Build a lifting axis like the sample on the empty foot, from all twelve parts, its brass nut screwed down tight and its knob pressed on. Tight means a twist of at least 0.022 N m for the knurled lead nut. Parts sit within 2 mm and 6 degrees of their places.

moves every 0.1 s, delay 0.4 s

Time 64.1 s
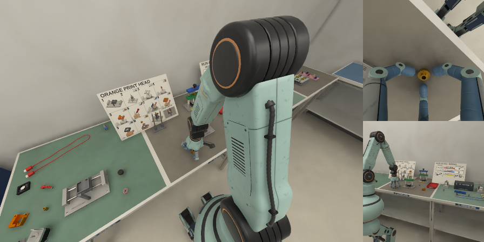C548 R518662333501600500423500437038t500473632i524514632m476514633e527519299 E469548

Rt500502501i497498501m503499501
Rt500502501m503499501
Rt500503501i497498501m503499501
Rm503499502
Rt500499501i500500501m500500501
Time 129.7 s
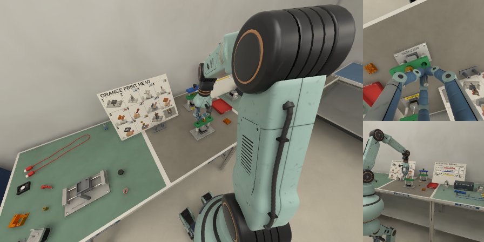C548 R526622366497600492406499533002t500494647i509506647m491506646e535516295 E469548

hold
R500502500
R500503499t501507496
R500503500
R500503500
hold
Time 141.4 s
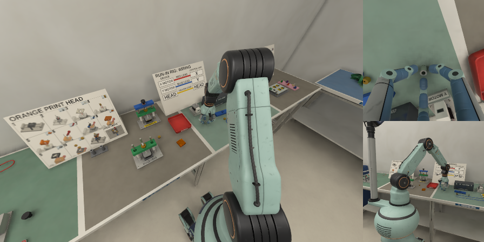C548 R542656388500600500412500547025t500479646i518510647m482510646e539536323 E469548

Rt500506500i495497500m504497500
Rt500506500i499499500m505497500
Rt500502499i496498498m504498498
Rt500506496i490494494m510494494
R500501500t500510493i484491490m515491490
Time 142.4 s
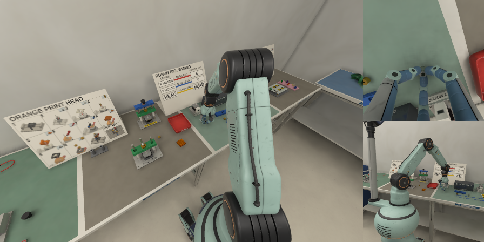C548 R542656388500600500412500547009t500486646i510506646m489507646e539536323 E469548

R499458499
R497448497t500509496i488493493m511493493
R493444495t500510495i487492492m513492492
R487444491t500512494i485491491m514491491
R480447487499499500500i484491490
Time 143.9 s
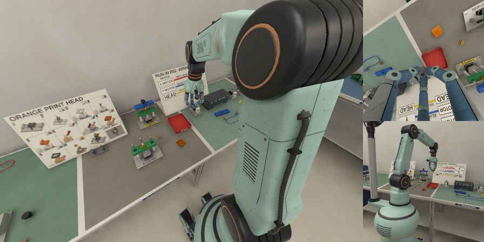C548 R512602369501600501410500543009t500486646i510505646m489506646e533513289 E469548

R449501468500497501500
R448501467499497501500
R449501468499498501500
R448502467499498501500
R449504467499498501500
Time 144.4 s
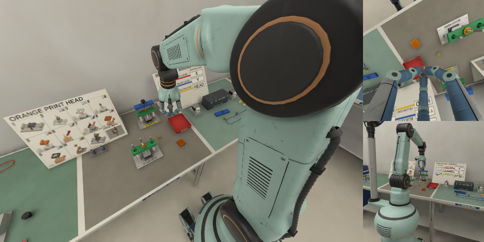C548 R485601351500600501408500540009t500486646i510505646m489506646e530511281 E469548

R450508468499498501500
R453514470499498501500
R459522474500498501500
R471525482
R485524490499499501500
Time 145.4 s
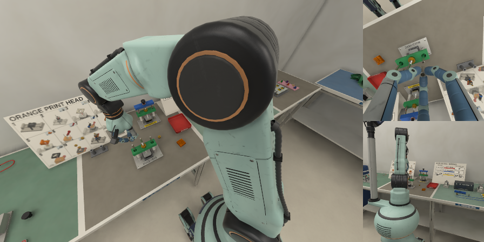C548 R442613323500600500406500533009t500486646i510505646m489506646e512517282 E469548

hold
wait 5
R501503498499500500500
R502507496498500499500
R501508496
R500507498499500500500
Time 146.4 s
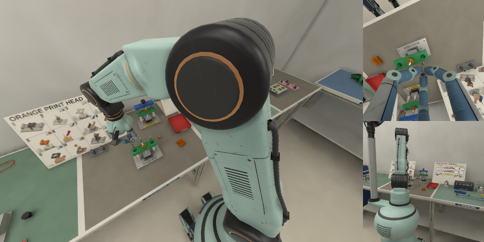C548 R442613323500600500406500533009t500486646i510505646m489506646e512517283 E469548

R500504499
R500503500
R500502501
R500502502
R500502501
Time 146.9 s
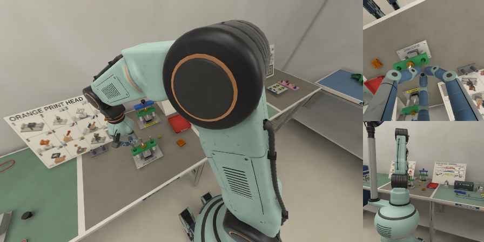C548 R442617321500600498406501533009t500486646i510505646m489506646e511517283 E469548

R500502500
R500502499
R500502499
hold
hold
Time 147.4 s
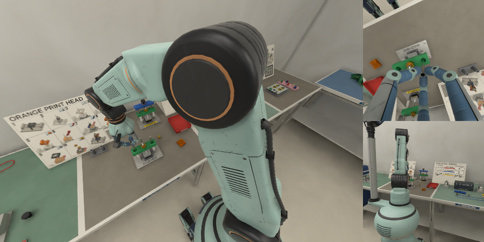C548 R442618322500600498406501533009t500486646i510505646m489506646e511518284 E469548

Rt500513493i484493490m514490491
hold
R500501500
R500506500
R500513500t500509496i490494495m510494495
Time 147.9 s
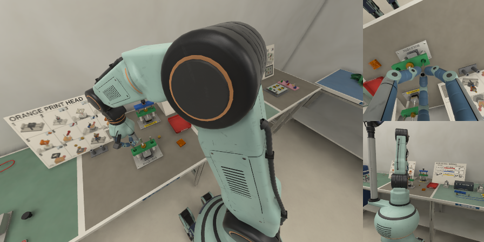C548 R442618322500600498406501533009t500486646i510505646m489506646e510518284 E469548

R499519500
R499521500m510494494
R499517500i489494494
R500513500
R500507500
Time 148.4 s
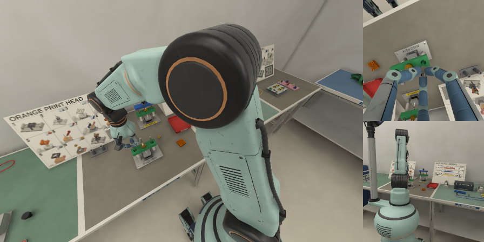C548 R442622322500600498406501533009t500486646i510506646m488506646e509518284 E469548

hold
hold
hold
hold
hold
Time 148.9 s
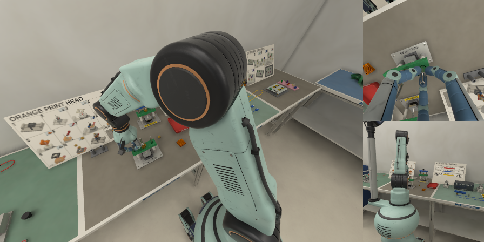C548 R442629322500600498406501533009t500486646i510506647m489506646e506520286 E469548

R500501500
hold
R500501500
R500501500
R500502500
R500502500
R500502500m511495494
R500502500
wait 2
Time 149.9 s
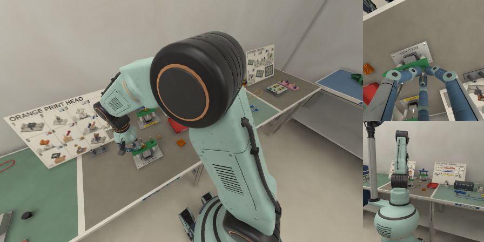C548 R442630322500600498406501533009t500486646i510506647m489506646e506521286 E469548

hold
R500503500
R500505500t500507497i491495495m508495496
R500504500t500502499i497498499m503498499
R500502500t500499500i501501500m499501500
Rt500497500i503502500m497502500
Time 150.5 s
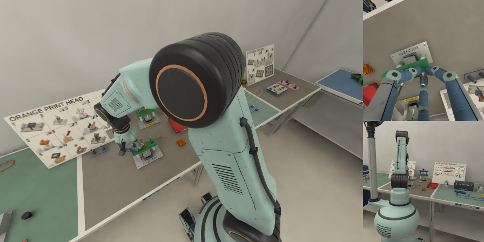C548 R442630322500600498406501533009t500486646i510506647m489507646e506521286 E469548

Rt500495500i504503500m496503500
Rt500492500i508505500m494503500
Rt500495500i506503500
Rt500498500
hold
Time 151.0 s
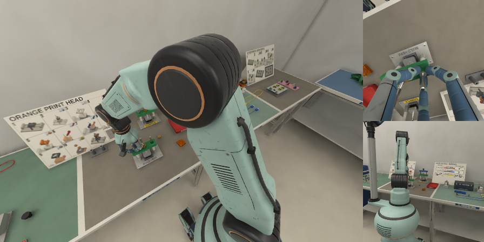C548 R442632321500600498406501533013t500484646i512507647m487508647e505521287 E469548

R500498500
R500490500
R500480500
R500470500
R501465500t500497500i503502500m497502500
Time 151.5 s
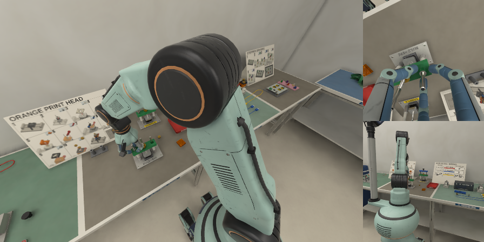C548 R442632322500600498406501533027t500478646i518510647m482511647e505521287 E469548

R504470502501500500500
R507478507503501501500t500497500
R511483520505503506500
R513485534507504511500
R512486550512504516500
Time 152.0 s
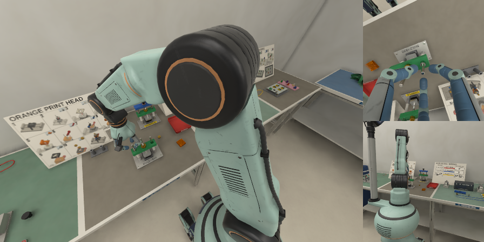C548 R442620322500600498406501533028t500478646i519511647m481511647e510518284 E469548

R509488561517504519500
R509486566521505519500
R513482567522505517500
R521479564522505514500
R528479561522506510500
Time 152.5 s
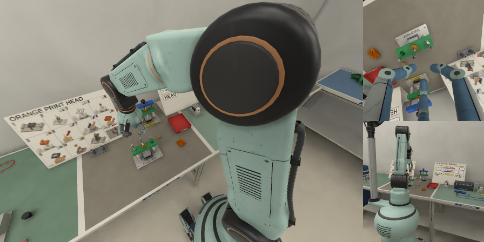C548 R447610340481597513410477537034t500475647i521512647m478513647e522513281 E469548

R537481558521507506500
R545485553518508503500
R554492546513508498500
R561499540508508494500
R566504536505508492500
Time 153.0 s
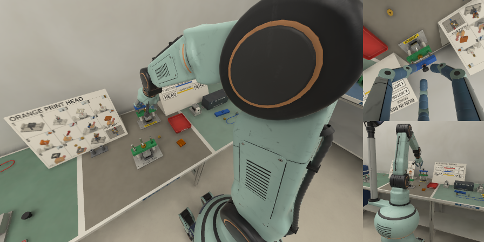C548 R456600372461579547422445530034t500475647i521512647m478513647e528511281 E469548

R567506533504508492500
R569507531503509492500
R570507530502509492500
R570506530501508491500
R570505529501508492500
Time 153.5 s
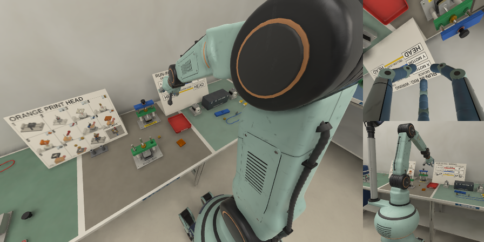C548 R488597398474569568423443529034t500475647i521512647m478513647e532512285 E469548

R570505528502509492500
R570504528502509492500
R570503528502508493500
R569503528502508493500
R570504526501508494500
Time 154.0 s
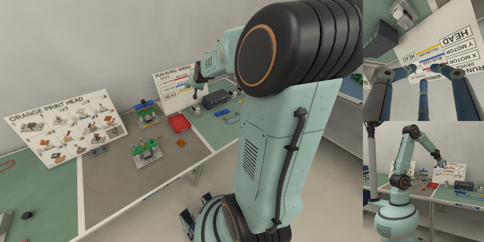C548 R521599413492569572421452537034t500475647i521512647m478513647e535514291 E469548

R569507523499508494500
R569517513492508496500
R565528501484508498500
R556535488478507501500
R546537479474506504500
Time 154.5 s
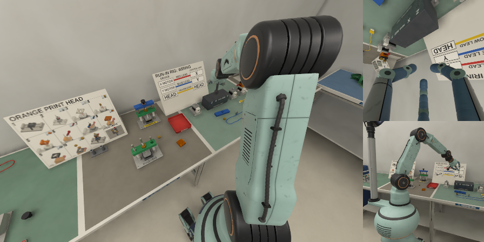C548 R558601428511567574421461547034t500475647i521512647m478513647e542520304 E469548

R536534473473505507500
R527532471473505509500
R521531471473505511500
R518533473475504512500
R515535483482503510500
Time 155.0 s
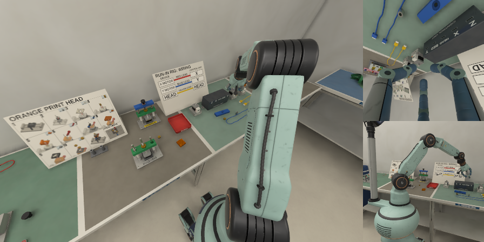C548 R592618424518589543429482568034t500475647i521512647m478513647e557533320 E469548

R512536493489503507500
R508531498
R503522500
R501511500500500500500
hold
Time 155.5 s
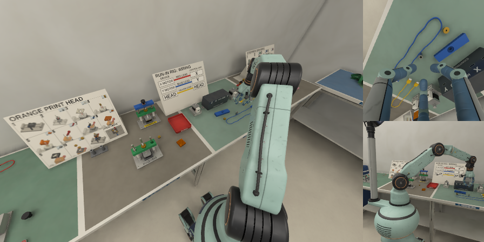C548 R602634410503600505435498576034t500475647i521512647m478513647e567547329 E469548

R500501501
hold
hold
hold
hold
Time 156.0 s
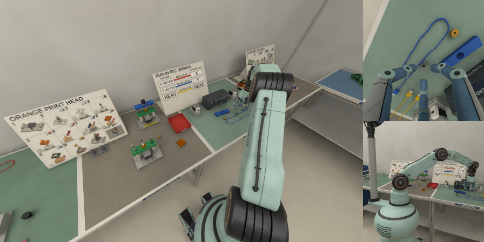C548 R604644409500600500437500577034t500475647i521512647m478513647e571555333 E469548

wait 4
R501506503
R502514505499500500500
R501521505
R500525503t500505500i495497500m504497500
R500521501
R501515500t500505500i495497500m505497500
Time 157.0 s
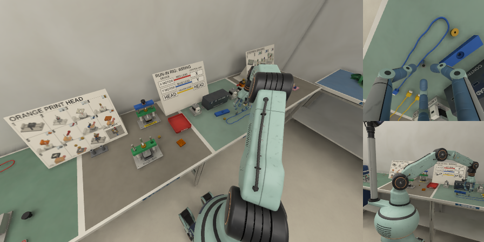C548 R604645410500600500437500577034t500475647i521512647m478513647e571556334 E469548

R500508500t500505500i495497500m505497500
Rt500505500i495497500m505497500
Rt500505500i495497500m505497500
Rt500505500i495497500m505497500
Rt500505500i495497499m505497499
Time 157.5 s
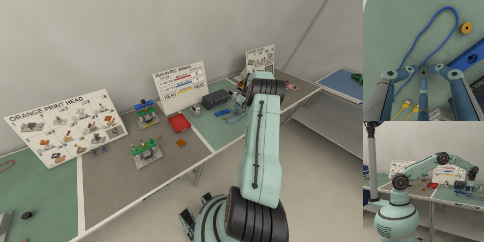C548 R604656411500600499437501577023t500480647i517510647m483510647e572563337 E469548

Rt500501500i498499499m502499499
Rt500505497i492495495m508496495
Rt500510494i486492491m513492492
Rt500513493i483490489m517490490
Rm516491490
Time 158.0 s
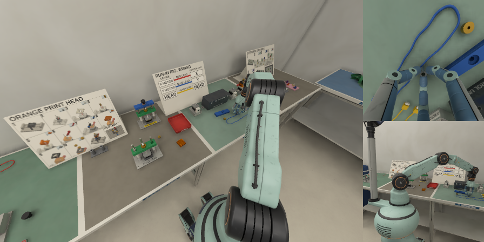C548 R604656411500600499437500577012t500486647i512507648m488507647e572563337 E469548

R500499500
R500490500m515491491
R500478500
R498463499
R496451497499499500500
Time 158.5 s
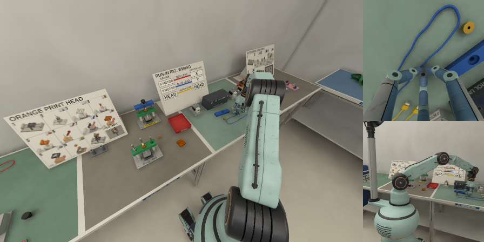C548 R604656411500600499437500577009t500487646i511506646m489506646e572563337 E469548

R489446493499497500500
R480448489500495500500
R469453484500492500500
R461461479499490500500
R455470476499489501500
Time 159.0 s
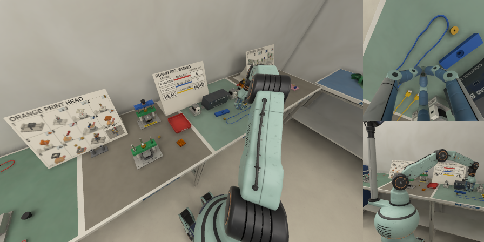C548 R603641411500600499436501577009t500487646i511506646m489506646e571556334 E469548

R451479473499488501500
R448486472499487500500
R447491472499487500500
R447495471499486501500
R447498471500486501500
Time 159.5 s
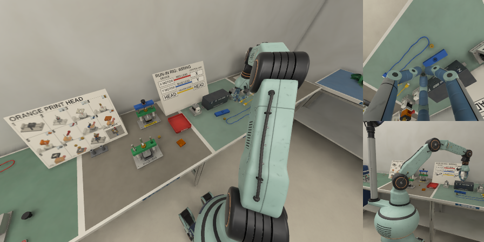C548 R586618402500600500425500566009t500487646i511506646m489506646e559535321 E469548

R446500471500487501500
R446500471499487500500
R447500472499487500500
R447500472499487501500
R447501471499486501500
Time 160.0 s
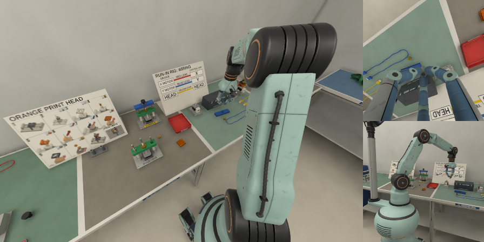C548 R558613386500600500411500546009t500487646i511506646m489506646e544521305 E469548

R446500471500486501500
R446500471500487501500
R447500472499487501500
R446500472499487501500i483492490m514490491
R446500472499487501500
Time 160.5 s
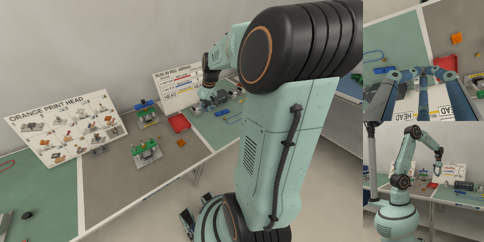C548 R529613370501600500403501522009t500487646i511506646m489506646e536514292 E469548

R446500471500486501500
R447500472500487501500
R447500472499487501500
R447500472499487501500
R450500474499488501500
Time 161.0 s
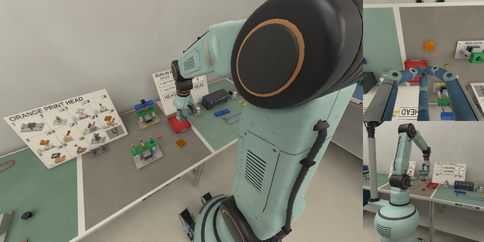C548 R499613355501600500400501498009t500487646i510506646m489506646e531512283 E469548

R454500476499489501500
R466501482500491501500t500513493i485492491m515492491
R478500489500494501500
R489500495
hold
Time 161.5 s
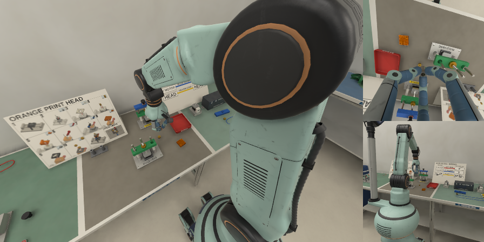C548 R471613339501600500404501473009t500487646i510506646m489505646e525512282 E469548

hold
hold
hold
hold
hold
